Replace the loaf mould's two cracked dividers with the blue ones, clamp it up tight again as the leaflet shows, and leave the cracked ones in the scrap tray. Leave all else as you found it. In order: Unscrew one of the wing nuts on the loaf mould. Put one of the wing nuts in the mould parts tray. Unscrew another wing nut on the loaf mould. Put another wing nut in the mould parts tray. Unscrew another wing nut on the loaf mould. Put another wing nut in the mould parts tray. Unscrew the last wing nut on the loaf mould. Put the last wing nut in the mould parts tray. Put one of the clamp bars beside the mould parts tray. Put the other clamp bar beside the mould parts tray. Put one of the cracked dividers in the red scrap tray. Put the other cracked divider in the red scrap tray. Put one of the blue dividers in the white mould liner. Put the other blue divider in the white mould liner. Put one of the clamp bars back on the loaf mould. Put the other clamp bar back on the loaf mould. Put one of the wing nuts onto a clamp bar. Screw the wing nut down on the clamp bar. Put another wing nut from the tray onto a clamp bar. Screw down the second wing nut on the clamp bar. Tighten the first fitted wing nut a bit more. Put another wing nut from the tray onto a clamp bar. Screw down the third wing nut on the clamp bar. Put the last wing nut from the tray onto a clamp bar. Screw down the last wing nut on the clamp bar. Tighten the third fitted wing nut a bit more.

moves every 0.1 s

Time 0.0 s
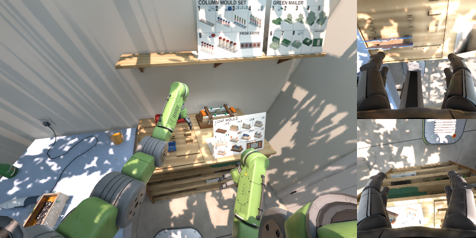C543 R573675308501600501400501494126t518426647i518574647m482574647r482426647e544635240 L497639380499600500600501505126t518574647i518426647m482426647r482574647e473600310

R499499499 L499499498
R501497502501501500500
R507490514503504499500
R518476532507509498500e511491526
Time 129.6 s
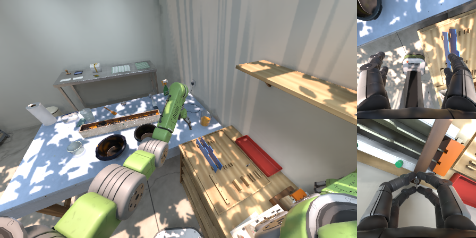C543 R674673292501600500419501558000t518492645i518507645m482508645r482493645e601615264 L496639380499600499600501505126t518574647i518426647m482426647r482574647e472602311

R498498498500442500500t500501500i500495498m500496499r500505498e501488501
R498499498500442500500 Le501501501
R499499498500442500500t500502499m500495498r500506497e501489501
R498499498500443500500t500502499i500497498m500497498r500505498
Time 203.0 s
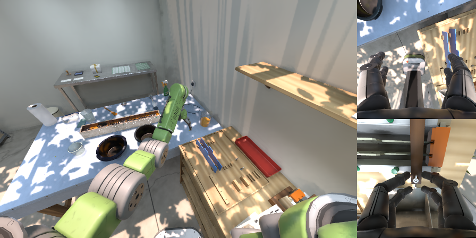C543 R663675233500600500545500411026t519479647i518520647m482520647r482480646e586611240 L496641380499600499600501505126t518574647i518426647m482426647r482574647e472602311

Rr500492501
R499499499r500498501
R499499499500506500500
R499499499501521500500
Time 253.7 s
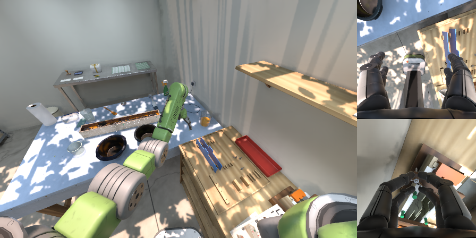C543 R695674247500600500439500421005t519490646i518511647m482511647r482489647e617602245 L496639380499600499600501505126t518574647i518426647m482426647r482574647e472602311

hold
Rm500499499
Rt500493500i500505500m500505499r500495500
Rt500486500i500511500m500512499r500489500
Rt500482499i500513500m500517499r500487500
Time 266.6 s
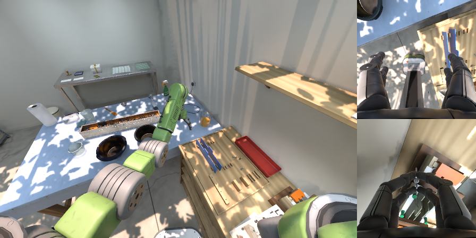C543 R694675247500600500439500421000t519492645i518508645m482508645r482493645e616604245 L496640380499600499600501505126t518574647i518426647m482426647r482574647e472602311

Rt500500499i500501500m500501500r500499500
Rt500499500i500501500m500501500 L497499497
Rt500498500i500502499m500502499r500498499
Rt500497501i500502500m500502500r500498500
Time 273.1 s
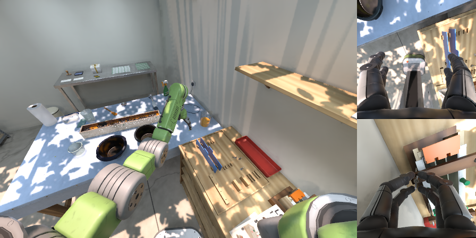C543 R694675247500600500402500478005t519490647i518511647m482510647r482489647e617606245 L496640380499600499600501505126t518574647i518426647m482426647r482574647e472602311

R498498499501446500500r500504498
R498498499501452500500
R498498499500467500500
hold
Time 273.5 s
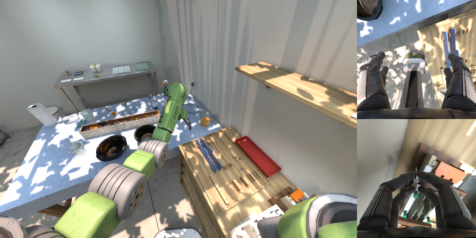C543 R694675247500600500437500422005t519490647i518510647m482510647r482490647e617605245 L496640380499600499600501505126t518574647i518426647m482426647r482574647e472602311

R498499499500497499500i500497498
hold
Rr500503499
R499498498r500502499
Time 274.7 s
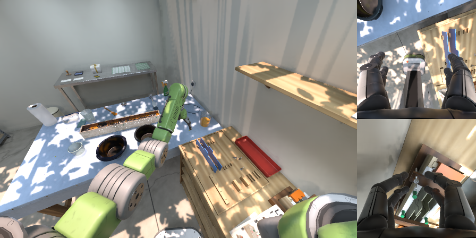C543 R694675247501600500435501424033t519476647i518525647m482524647r482475647e616605245 L496640380499600499600501505126t518574647i518426647m482426647r482574647e472602311

R499499499500544500500
R498499499500553500500
R498499500501556500500
R498499500501557500500
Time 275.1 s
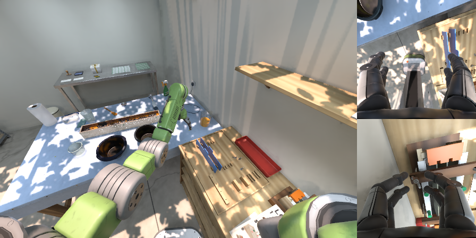C543 R694675247501600500401501485033t519476647i518525647m482525647r482475647e616607245 L496640380499600499600501505126t518574647i518426647m482426647r482574647e472602311

R499498499500558500500
R498498498500558500500
R498499499500557500500
R498499499500557500500
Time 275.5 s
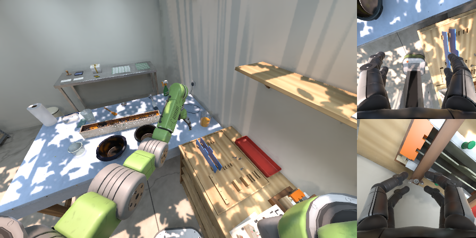C543 R694675247501600500416501555033t519476647i518525647m482525647r482475647e617609245 L496640380499600499600501505126t518574647i518426647m482426647r482574647e472602311

R499498499500558500500
R499499499500558500500
R498499499500558500500
R498498499500557500500
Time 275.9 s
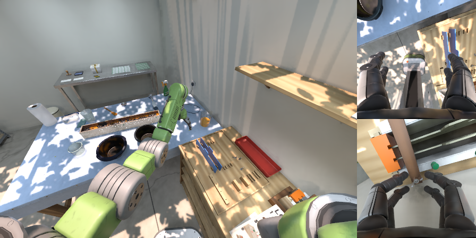C543 R694675246500600499495501600033t519476647i518525647m482525647r482475647e617610245 L496640380499600499600501505126t518574647i518426647m482426647r482574647e472602311

R498498498500554500500
R499499498500549500500
R498500499500534500500
R498499499500516500500
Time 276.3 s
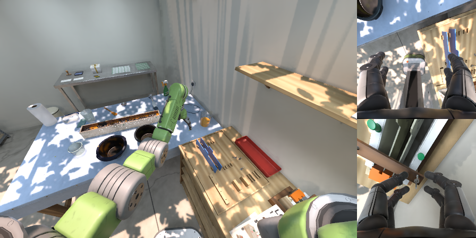C543 R694675246499600499558501581033t519476647i518525647m482525647r482475647e617610245 L496640380499600499600501505126t518574647i518426647m482426647r482574647e472602311

hold
hold
Rt500501500i500499500r500501500
Rt500506500i500495500m500495500r500506500
hold
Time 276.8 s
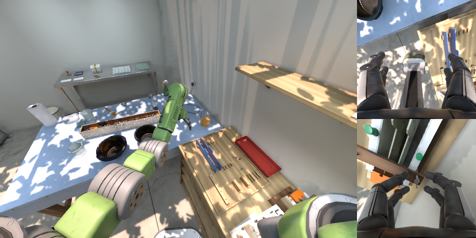C543 R694675246499600499561501579030t519477647i518523647m482524647r482477647e617610245 L496640380499600499600501505126t518574647i518426647m482426647r482574647e472602311

Rt500506500i500495500m500495500r500506500
Rt500506500i500495500m500495500r500506500
Rt500506500i500495500m500495500r500506500
Rt500506500i500495500m500495500r500506500
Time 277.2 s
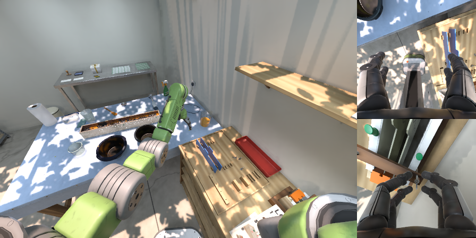C543 R694675246499600499561501579018t519484647i518518647m482518647r482483647e617610245 L496640380499600499600501505126t518574647i518426647m482426647r482574647e472602311

Rt500505500i500494500m500495500r500506500
Ri500494500m500495500
Rm500495500
Rt500504498i500495498m500495498r500506498
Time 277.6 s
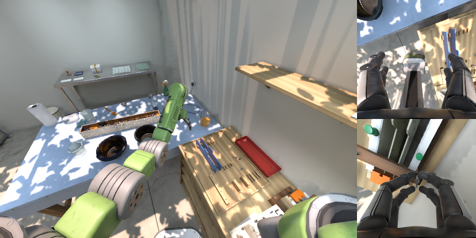C543 R694675246499600499561501579005t519490647i518511647m482512647r482490647e617610245 L496640380499600499600501505126t518574647i518426647m482426647r482574647e472602311

R499499499501489499500t500500499i500499500m500498500r500501500
R499499499501472499500t500499500
R499498499500456500500
R498499499500447500500i500499500r500501499
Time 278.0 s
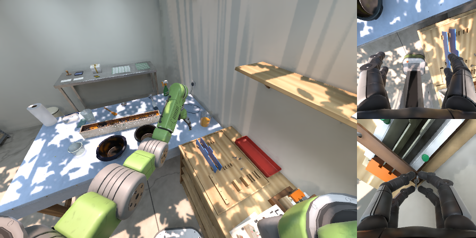C543 R694675246500600499530501595005t519490646i518511647m482510647r482489647e617610245 L496640380499600499600501505126t518574647i518426647m482426647r482574647e472602311

R498499499500443500500
R498499499500443500500i500497499
R499498499500443500500
R498498499500442500500r500503499
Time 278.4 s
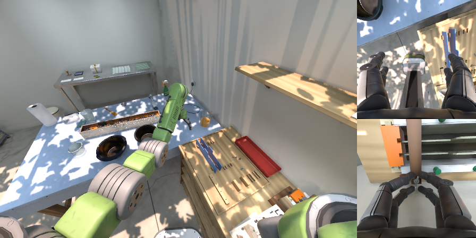C543 R694675246500600499451500587005t519490646i518511647m482510647r482488647e617609245 L496640380499600499600501505126t518574647i518426647m482426647r482574647e472602311

R498498499500442500500
R498499499500442500500i500496498
R498499499500442500500r500504498
R498498499500442499500i500496498
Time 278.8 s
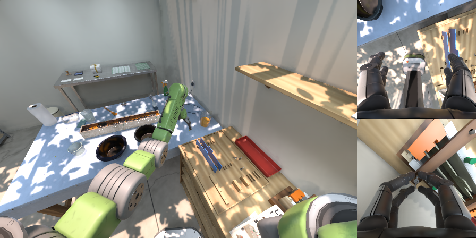C543 R694675247500600500402500521005t519490646i518511647m482510647r482489647e617608245 L496640380499600499600501505126t518574647i518426647m482426647r482574647e472602311

R498498499500443500500r500505498e501492501
R498498499500443500500
R499498499500446500500i500497499
R498498499501451500500r500504499
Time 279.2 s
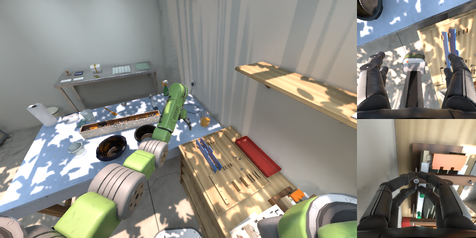C543 R694675247500600500417500444004t519490646i518510646m482510647r482490646e617605245 L496640380499600499600501505126t518574647i518426647m482426647r482574647e472602311

R498498499501465500500
R498499498500484500500
hold
hold
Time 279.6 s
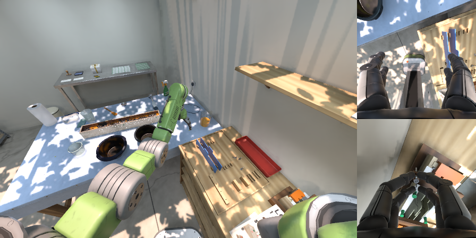C543 R694675247500600500439500421003t519490646i518509646m482510647r482491646e617604245 L496640380499600499600501505126t518574647i518426647m482426647r482574647e472602311

Rt500496500i500502500m500503500r500499500
Rt500491500i500509500m500509500r500492500
Rt500486500i500517500m500514500r500484500
Ri500515500r500484500
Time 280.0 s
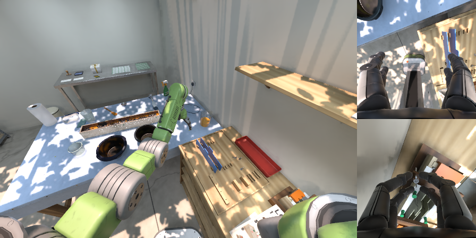C543 R694675247500600500439500421018t519482647i518516646m482517647r482485646e617604245 L496640380499600499600501505126t518574647i518426647m482426647r482574647e472602311

Ri500509500r500490500
hold
R499498500500504499500
R499499499500519499500
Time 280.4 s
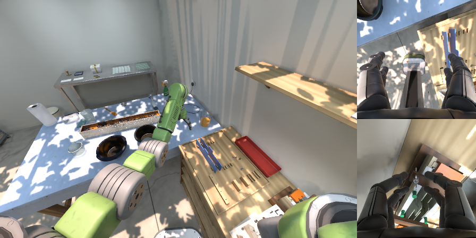C543 R694675247500600500437500422033t519475647i518525646m482524647r482475646e616605245 L496640380499600499600501505126t518574647i518426647m482426647r482574647e472602311

R498499499500536500500r500501500
R498499499500549500500
R499498499500554500500
R498499499501557500500
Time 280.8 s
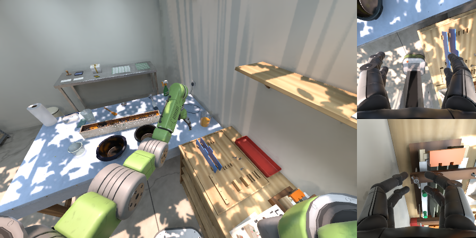C543 R694675247501600500403500474033t519475647i518525646m482524647r482476646e617606245 L496640380499600499600501505126t518574647i518426647m482426647r482574647e472602311

R499498499500558500500
R498499499500558500500
R498498499500557500500
R498499499500558500500
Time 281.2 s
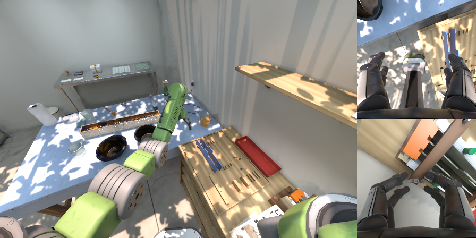C543 R694675247500600500416500555033t519475647i518525646m482524647r482476646e617608245 L496640380499600499600501505126t518574647i518426647m482426647r482574647e472602311

R499499499500557500500
R498499499500558500500
R498499498500558500500
R499499498500558500500
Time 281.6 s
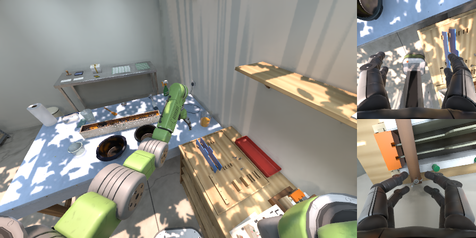C543 R694675246500600499485501599033t519475647i518525646m482524647r482476646e617609245 L496640380499600499600501505126t518574647i518426647m482426647r482574647e472602311

R499498499500556500500
R498498499500551499500
R498499499500543499500
R498500499500525500500
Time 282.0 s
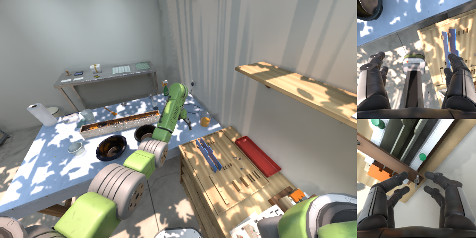C543 R694675246500600499555501584033t519475647i518525646m482524647r482476646e616611245 L496640380499600499600501505126t518574647i518426647m482426647r482574647e472602311

hold
hold
hold
Rt500503500i500498500m500496500r500503500
Rt500505500i500496500m500495500r500504500
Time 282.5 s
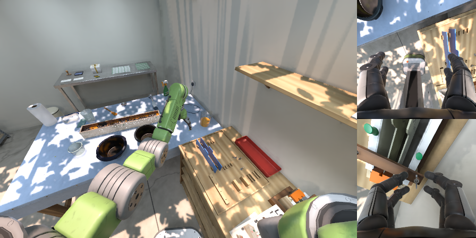C543 R694675246499600499561501579033t519476647i518524646m482524647r482476646e617610245 L496640380499600499600501505126t518574647i518426647m482426647r482574647e472602311

Rm500495500r500504500
Rt500505500i500496500m500495500r500504500
Rt500505500i500496500m500495500r500504500
Rt500505500i500496500m500495500r500504500
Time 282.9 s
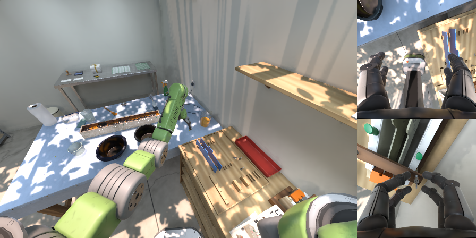C543 R694675246499600499561501579021t519482646i518520646m482518647r482481646e617610245 L496640380499600499600501505126t518574647i518426647m482426647r482574647e472602311

Rt500505500i500496500m500495500r500504500
Rt500505500i500496500m500495500r500504500
Rt500505500i500496500m500495500r500504500
Ri500496500r500504500
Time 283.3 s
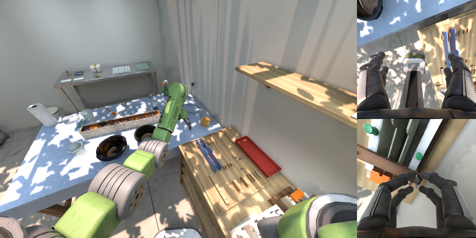C543 R694675246499600499561501579011t519489647i518515646m482512647r482486646e617610245 L496640380499600499600501505126t518574647i518426647m482426647r482574647e472602311

Ri500496500r500504500
Ri500496500
R498498499500497500500t500502499i500498499m500496498r500502499
R498499499500481500500t500505498i500494498m500492497r500507498
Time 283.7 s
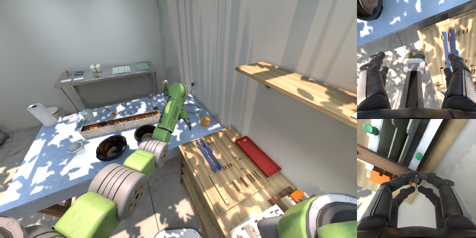C543 R694675246499600499559501580005t519491646i518511646m482509646r482489646e617610245 L496640380499600499600501505126t518574647i518426647m482426647r482574647e472602311

R498499499501464500500t500499500i500499500m500501500r500501500
R498499499501451500500t500498501i500499501m500503501
R498499499500445500500r500500501
R498499499500443500500
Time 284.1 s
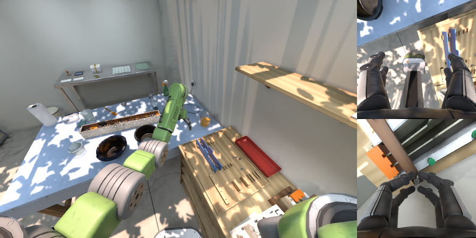C543 R694675246500600499500501600005t519490646i518511647m482509646r482489647e617609245 L496640380499600499600501505126t518574647i518426647m482426647r482574647e472602311

R499498499500442500500i500498500r500502500
R499499499500442500500i500497500
R499499499500442499500r500504499
R498499499500442500500i500496499
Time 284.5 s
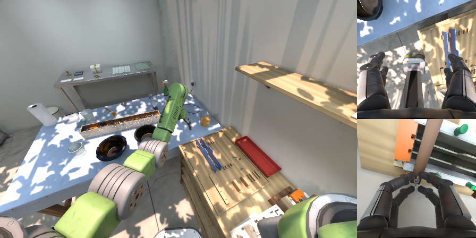C543 R694675247500600500426501567005t519490647i518511648m482510646r482488647e617608245 L496640380499600499600501505126t518574647i518426647m482426647r482574647e472602311

R498498499500443500500r500504499
R498498499500443500500
R498499499500442500500i500497498r500504498
R498499499500442500500i500496498r500504498
